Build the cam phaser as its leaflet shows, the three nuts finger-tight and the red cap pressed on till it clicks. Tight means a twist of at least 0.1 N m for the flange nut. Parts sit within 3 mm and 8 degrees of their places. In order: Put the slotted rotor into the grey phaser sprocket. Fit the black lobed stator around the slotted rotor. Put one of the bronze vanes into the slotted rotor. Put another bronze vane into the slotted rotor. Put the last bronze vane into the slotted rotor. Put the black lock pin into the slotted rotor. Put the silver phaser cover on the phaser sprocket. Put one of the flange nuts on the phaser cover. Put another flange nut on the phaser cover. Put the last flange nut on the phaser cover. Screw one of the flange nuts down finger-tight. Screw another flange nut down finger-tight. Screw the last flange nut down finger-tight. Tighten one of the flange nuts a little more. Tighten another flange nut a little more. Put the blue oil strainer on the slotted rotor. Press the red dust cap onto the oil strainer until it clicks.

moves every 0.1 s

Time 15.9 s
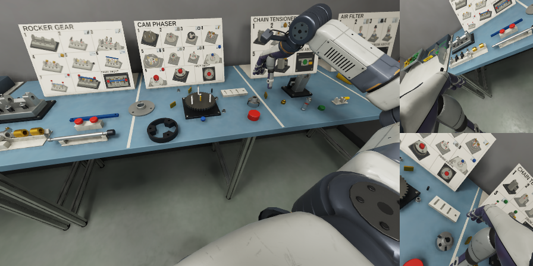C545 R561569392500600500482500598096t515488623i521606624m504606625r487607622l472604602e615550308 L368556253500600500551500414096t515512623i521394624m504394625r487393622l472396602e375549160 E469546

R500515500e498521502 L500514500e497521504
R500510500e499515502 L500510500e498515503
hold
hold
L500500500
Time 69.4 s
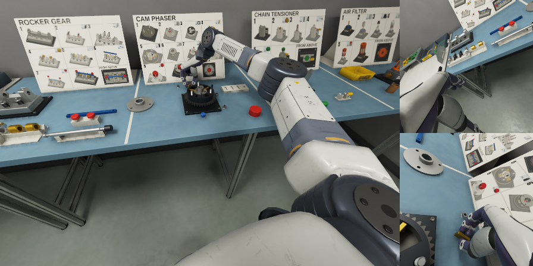C545 R486590420500600500407500536009t515534624i524558625m507558626r490540566l479539559e553548345 L368555253500600500551500414096t515512623i521394624m504394625r487393622l472396602e374549161 E469546

Ri500495500m500494500
Rt500503501i500495500m500494500
Rt500502500i499494500m500498499
Rt501507498i499497499m499497498
Rt502515494i498495497m499494496r500500497l500500498
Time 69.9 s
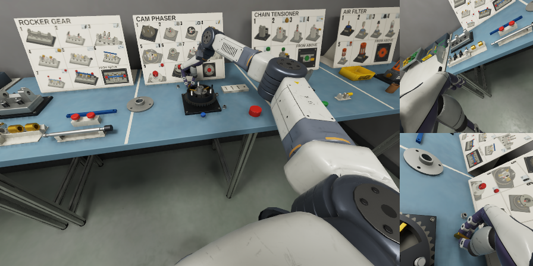C545 R486590420500600500407500536003t515536625i524553626m506553625r490540566l479539559e553548345 L368555253500600500551500414096t515512623i521394624m504394625r487393622l472396602e374549161 E469546

Rt503521492i498493496m499491495
R500499500t502519492i498492496r500500497l501500497
R500491500t502518493i498490496m499489495r500500497l501500497
R500480500500499500500r500500497
R500467499501495500500r500500497l500500498
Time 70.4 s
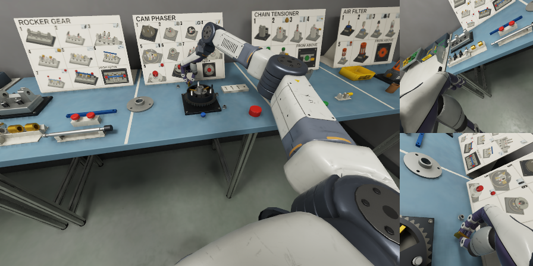C545 R486585420500600500406500535001t515538624i524554625m507553626r490540561l479539555e553547345 L368555253500600500551500414096t515512623i521394624m504394625r487393622l472396602e374549161 E469546

R501459497502490500500r500500497l500500498
R504456488503488501500
R508461476503487500500r500501498l500501498e522484494
R515475463503487500500e543492492
R518490453503487500500e554500489
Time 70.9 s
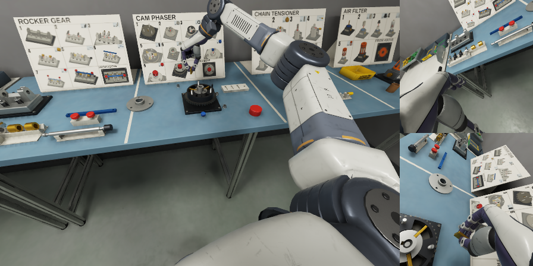C545 R491566408499600506401498514001t515538624i524554625m507553626r491540558l479540552e560539344 L368554253500600500551500414096t515512623i521394624m504394625r487393622l472396602e374549161 E469546

R519499449503487500500r499501498l500501499
R519501450502487500500
R517501453502487500500
R515503457502487499500r500502499l500501499
R512508466502487499500
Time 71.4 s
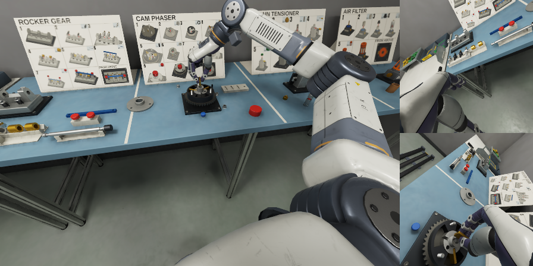C545 R499567384498599512400499490001t515538624i524554625m507553626r490542556l478542551e583543336 L368554253500600500551500414096t515512623i521394624m504394625r487393622l472396602e374549161 E469546

R509513475502487499500
R505514486502490500500
R502513494501494500500
R501508498
hold
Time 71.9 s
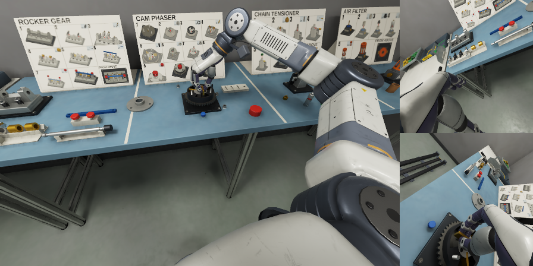C545 R501573379497599514402500478001t515538624i524554625m507553626r490543556l478542551e588546334 L368554253500600500551500414096t515512623i521394624m504394625r487393622l472396602e374549161 E469546

hold
hold
R500501501499495503500
R500502501499492506500e500501500
R501503501500494505500
R501502501
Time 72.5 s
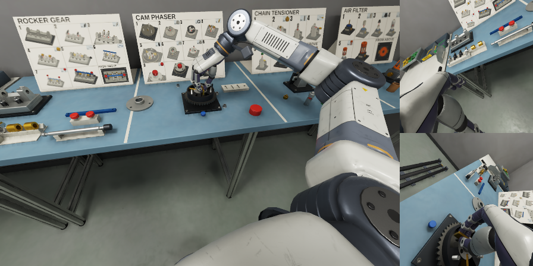C545 R501572379490599513404495471001t515538624i524554625m507553626r490543556l478542551e589546333 L368553253500600500551500414096t515512623i521394624m504394625r487393622l472396602e374549161 E469546

R500503500
R499504500
R500504500499500499500
R500503500497500499500
R500503501495500499500
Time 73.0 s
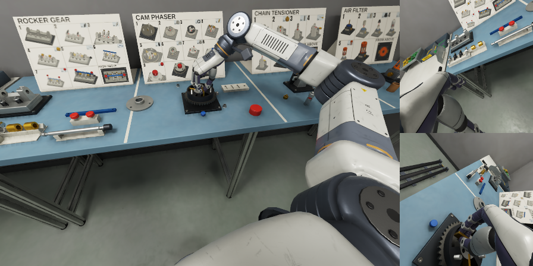C545 R501574379491599511405494471001t515538624i524554625m507553626r490543556l478542551e588546334 L368553253500600500551500414096t515512623i521394624m504394625r487393622l472396602e374549162 E469546

R499504502493500498500
R499505503492500498500
R499505502492500498500
hold
hold
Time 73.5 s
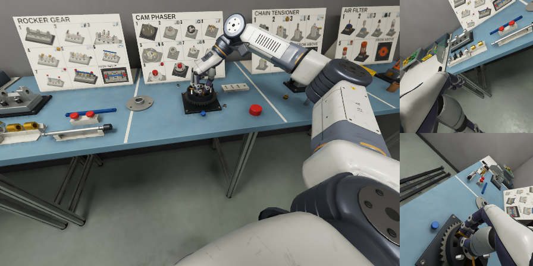C545 R501576380493600499404494471001t515537624i524553625m507553625r490543556l478542551e584546336 L368553253500600500551500414096t515512623i521394624m504394625r487393622l472396602e374549162 E469546

R501501500t501519493i498492497
hold
Rt501514495i498494498m499492496
Rt500505499i499498499m499497499
Rt500499500i500501500m500501500
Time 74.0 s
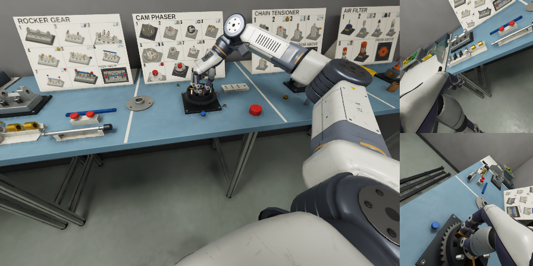C545 R501576380494600500404494471002t515536624i524554625m507553625r490543556l478542551e584547336 L368553253500600500551500414096t515512623i521394624m504394625r487393622l472396602e374549162 E469546

Rt500497500i500503500m500503500
Rt500496500i500505500m501505500
Rt500492500i500509500m500513500r500500503l500498504
Rt500494500i500507500m500513500r500499504l500499503
Rt500496500m499512500r500498507l501498506
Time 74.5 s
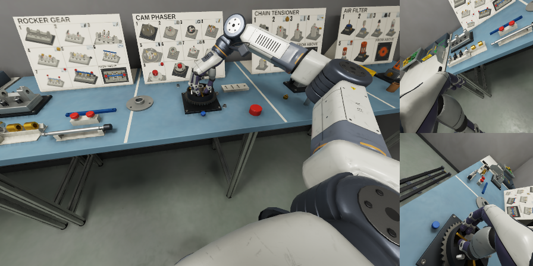C545 R501576380494600500404494471016t515532624i524563625m507563624r490542559l478540554e584547336 L368553253500600500551500414096t515512623i521394624m504394625r487393622l472396602e374549162 E469546

Rm499504500r500499504l500499503
Rt500496501m499503501r500501504l500500503
R498499501m499503502r500500502l500500502
R499492501t500498501m499504501r500499503l501499503
R499483502t500504499i500498499m500501500l501499501
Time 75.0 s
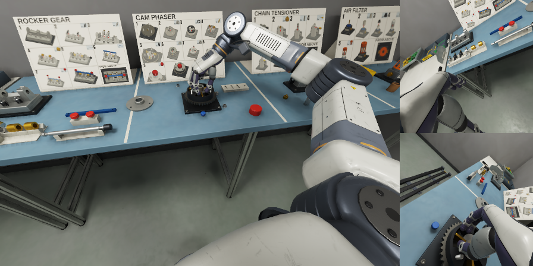C545 R501574380494600500404494471021t515529624i524563625m506567625r490541565l479539559e584546336 L368553253500600500551500414096t515512623i521394624m504394625r487393622l472396602e374549162 E469546

R499477501t499500500i500501500m500498500l501500501
R500476500i500501500
R500484499t500498501r500500501l500500501
R500494500
hold
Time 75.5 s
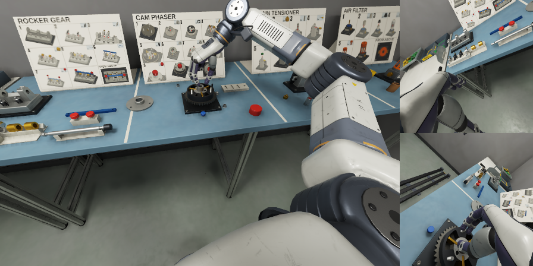C545 R501566380494600500404494471019t515530625i524564625m506564625r490540566l479539560e582543337 L368553253500600500551500414096t515512623i521394624m504394625r487393622l472396602e374549162 E469546

hold
hold
Rt500495501i500506502m500497498
Rt500483502i498520503m499485486
Rt500472501i496532501m499480468
Rt500464497i494533497m500486460
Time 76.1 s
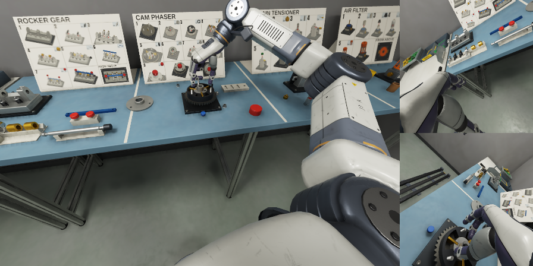C545 R501566380494600500404494471036t515515627i522583628m505549610r490540566l479539560e582543337 L368553253500600500551500414096t515512623i521394624m504394625r487393622l472396602e374549162 E469546

Ri495523496m501494465
Rt500484497i495511497m501500482
Rm501499492
Rm500500497
R500500501500501500500t500510501i499495501
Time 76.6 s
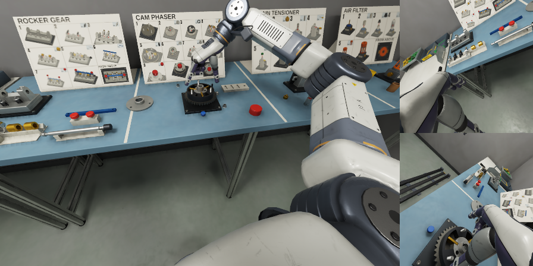C545 R501566380494600500404494471071t515488623i515605624m506544575r490540566l479539560e582543337 L368553253500600500551500414096t515512623i521394624m504394625r487393622l472396602e374549162 E469546

R502500507499509500500t500516501i500484501
R505500514499517500500i500484501e508496496
R508500521499521500500t500512500i500487500
R509499525500522499500t500513500i500487500
R510500530499522499500t500515500i500487500
